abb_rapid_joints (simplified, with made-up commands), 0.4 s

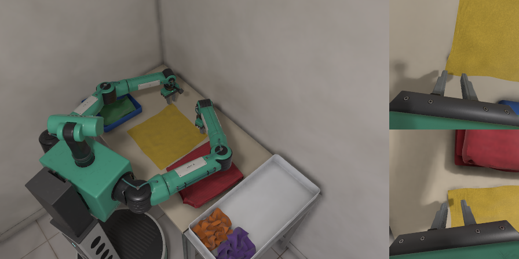R joints 86 29 -95 75 -91 82 142, 704 -181 57, 0 0 -100, -99 10 0, 30. L joints 85 10 -92 42 -92 84 105, 792 116 54, -1 0 -100, -95 30 1, 30. Torso joints 601. Base. Camera -299 -758 1543, 52 33 -79, 54 -84 0
T_ROB_R: MoveAbsJ [86.5,29.4,-95.2,74.9,-91.3,82.2,141.6], v10, fine, tool0;
T_ROB_R: g_MoveTo 29.8;
T_ROB_L: MoveAbsJ [84.6,9.7,-91.6,42.0,-91.6,84.3,105.1], v10, fine, tool0;
T_ROB_L: g_MoveTo 29.8;
Set_torso [601.4];
Set_base [0.0,0.0,0.0];

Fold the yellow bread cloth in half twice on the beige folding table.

T_ROB_R: MoveAbsJ [86.3,29.2,-95.3,74.6,-91.7,82.1,124.7], v10, fine, tool0;
T_ROB_R: g_MoveTo 28.7;
T_ROB_L: MoveAbsJ [84.4,8.8,-91.6,40.4,-91.6,84.3,104.2], v20, fine, tool0;
T_ROB_L: g_MoveTo 28.8;
